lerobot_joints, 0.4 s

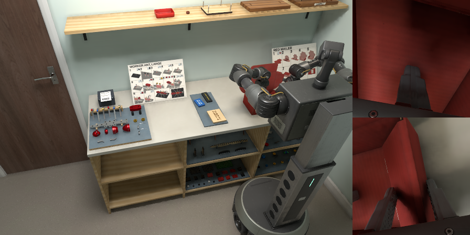R joints 93 29 -115 120 -59 -26 0, 486 -158 850, 30 15 -94, -4 -99 -16, 45. L joints 86 0 -107 84 -65 -2 81, 495 -25 816, 0 -14 -99, 100 -4 1, 0. Torso joints 719. Base. Camera -801 983 2037, 72 -20 -66, -27 -96 0
{"right_j1.pos": 93.3, "right_j2.pos": 28.6, "right_j3.pos": -114.9, "right_j4.pos": 120.0, "right_j5.pos": -58.5, "right_j6.pos": -25.9, "right_j7.pos": -0.2, "right_grip.pos": 41, "left_j1.pos": 85.7, "left_j2.pos": 0.2, "left_j3.pos": -106.7, "left_j4.pos": 83.7, "left_j5.pos": -65.1, "left_j6.pos": -1.6, "left_j7.pos": 81.0, "left_grip.pos": 0, "t1.pos": 719.5, "forward.pos": 0.0, "left.pos": 0.0, "turn_left.pos": 0.0}

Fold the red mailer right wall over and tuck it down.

{"right_j1.pos": 94.2, "right_j2.pos": 23.5, "right_j3.pos": -117.8, "right_j4.pos": 117.8, "right_j5.pos": -62.5, "right_j6.pos": -25.5, "right_j7.pos": 3.5, "right_grip.pos": 27, "left_j1.pos": 84.8, "left_j2.pos": 0.1, "left_j3.pos": -107.4, "left_j4.pos": 82.7, "left_j5.pos": -64.5, "left_j6.pos": -1.7, "left_j7.pos": 80.1, "left_grip.pos": 0, "t1.pos": 719.8, "forward.pos": 0.0, "left.pos": 0.0, "turn_left.pos": 0.0}
